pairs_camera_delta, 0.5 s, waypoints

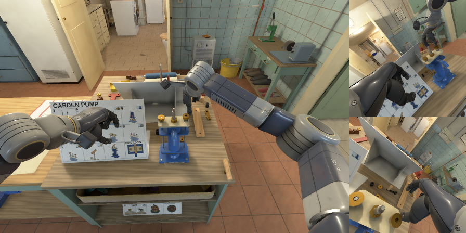R 54 -38 689, 0 73 68, -2 -68 73, 62, tips 10 12 125, 24 89 125, 7 89 125, -10 40 66, -22 39 59. L -196 50 510, 18 52 84, -24 85 -47, 24, tips 15 -19 124, 15 -74 125, 7 -43 75, -10 -40 66, -22 -39 59. Base. Head 0 43. Camera 715, 0 -73 -68

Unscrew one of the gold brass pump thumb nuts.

R: position x=-18 y=+3 z=-4 rotation rx=+0.1 ry=+0.0 rz=+0.1 grip=+11 thumb thumb_x=+9 thumb_y=-12 thumb_z=+0 index index_x=+0 index_y=+0 index_z=+0 middle middle_x=-1 middle_y=+0 middle_z=+0 ring ring_x=+0 ring_y=+0 ring_z=+0 little little_x=+0 little_y=+0 little_z=+0 | L: position x=-1 y=+0 z=+0 grip=-1 thumb thumb_x=+0 thumb_y=-1 thumb_z=+0 index index_x=+0 index_y=+0 index_z=+0 middle middle_x=+0 middle_y=+0 middle_z=+0 ring ring_x=+0 ring_y=+0 ring_z=+0 little little_x=+0 little_y=+0 little_z=+0 | base forward=+0 left=+0 turn_left=+0.0
